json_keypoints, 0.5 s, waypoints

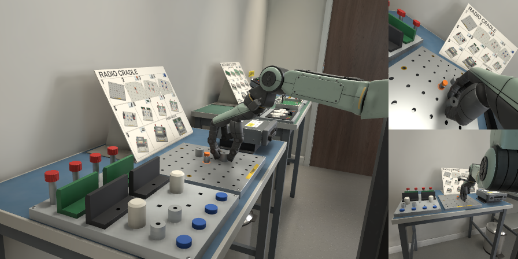R 251 -370 861, 1 -1 -100, 49 -87 1, 21, tips 19 36 149, 31 75 150, 8 76 150, -13 51 67. Base. Camera 737 384 1157, -44 -87 -24, -90 44 5
{"arm": {"points": [249.8, -369.9, 980.8, 241.3, -352.7, 860.6, 261.3, -388.3, 861.0], "thumb": [19.5, 35.6, 148.6], "index": [30.9, 74.8, 150.2], "middle": [8.3, 76.1, 150.2], "ring": [-13.4, 51.3, 67.3]}, "base": [0.0, 0.0, 0.000]}

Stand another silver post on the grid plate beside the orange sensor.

{"arm": {"points": [250.8, -367.3, 994.8, 239.6, -346.7, 874.4, 264.9, -390.7, 875.2], "thumb": [19.5, 31.7, 148.7], "index": [30.9, 80.9, 150.2], "middle": [8.3, 80.6, 150.2], "ring": [-13.4, 49.8, 73.4]}, "base": [0.1, 0.0, 0.001]}
